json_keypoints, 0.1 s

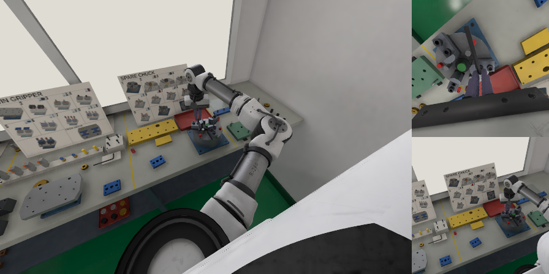R 750 -235 1004, 0 0 -100, 33 94 0, 7. Base. Head -26 49. Camera 241 -34 1472, 60 -29 -75, -44 -90 0
{"arm": {"points": [750.6, -234.9, 1123.8, 745.8, -247.6, 1003.8, 754.8, -222.0, 1003.8]}, "base": [0.0, 0.0, 0.000], "head": [-0.450, 0.849]}

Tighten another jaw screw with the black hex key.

{"arm": {"points": [750.5, -234.9, 1124.0, 747.0, -244.2, 1004.0, 753.6, -225.3, 1004.0]}, "base": [0.2, -0.1, 0.000]}
